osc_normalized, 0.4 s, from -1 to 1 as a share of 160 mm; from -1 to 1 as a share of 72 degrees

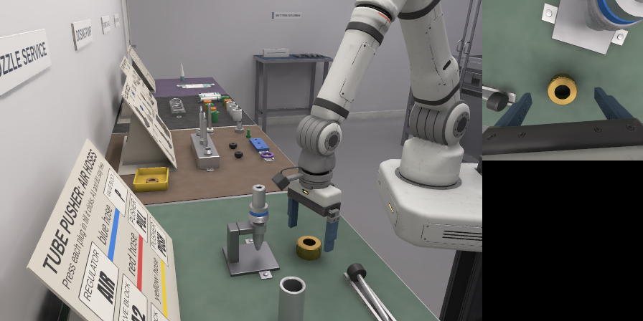R 378 281 53, 1 0 -100, 67 -74 0, 102. Base. Camera 425 1010 508, 13 -92 -37, -99 -14 0

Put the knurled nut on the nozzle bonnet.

[-0.002, 0.000, -0.145, 0.000, 0.000, 0.002, -0.13, 0.000, 0.000, 0.000]
